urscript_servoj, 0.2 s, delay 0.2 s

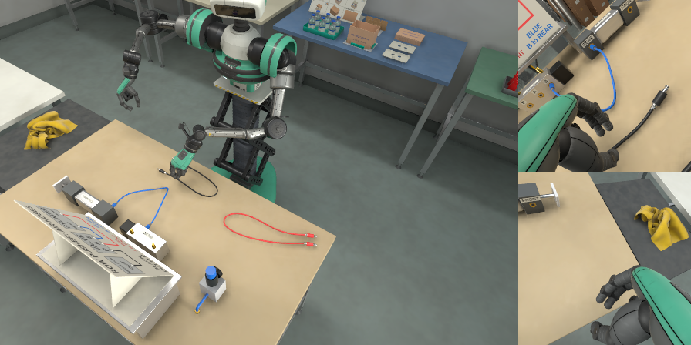R joints 37 84 -38 122 68 -75 93, 428 -325 205, -2 43 -90, 63 -70 -34, 25, tips 15 27 124, 24 67 125, 6 67 125, -10 40 66, -22 40 59. L joints 35 20 -48 92 18 -67 36, 531 27 57, -1 -5 -100, -98 22 0, 25, tips 15 -27 124, 24 -67 125, 6 -67 125, -9 -40 66, -21 -39 60. Torso joints 323. Base. Camera 1206 820 1184, -58 -33 -74, -54 84 4
servoj([0.6432, 1.4716, -0.6573, 2.1322, 1.1796, -1.3103, 1.6303]) # right
rq_move(188) # right
set_thumb([0.015, 0.027, 0.124]) # right
set_index([0.024, 0.067, 0.125]) # right
set_middle([0.006, 0.067, 0.125]) # right
set_ring([-0.010, 0.040, 0.066]) # right
set_little([-0.022, 0.040, 0.059]) # right
servoj([0.6170, 0.3416, -0.8343, 1.5988, 0.3135, -1.1756, 0.6367]) # left
rq_move(188) # left
set_thumb([0.015, -0.027, 0.124]) # left
set_index([0.024, -0.067, 0.125]) # left
set_middle([0.006, -0.067, 0.125]) # left
set_ring([-0.009, -0.040, 0.066]) # left
set_little([-0.021, -0.039, 0.060]) # left
set_torso([0.323])
set_base([0.000, 0.000, 0.0000])

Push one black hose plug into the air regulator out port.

servoj([0.6428, 1.4724, -0.6574, 2.1319, 1.1800, -1.3094, 1.6300]) # right
rq_move(189) # right
set_middle([0.006, 0.067, 0.126]) # right
set_ring([-0.010, 0.041, 0.066]) # right
set_little([-0.021, 0.040, 0.059]) # right
servoj([0.6659, 0.4040, -0.7962, 1.6778, 0.4038, -1.2560, 0.6088]) # left
rq_move(189) # left
set_thumb([0.015, -0.026, 0.125]) # left
set_index([0.024, -0.067, 0.126]) # left
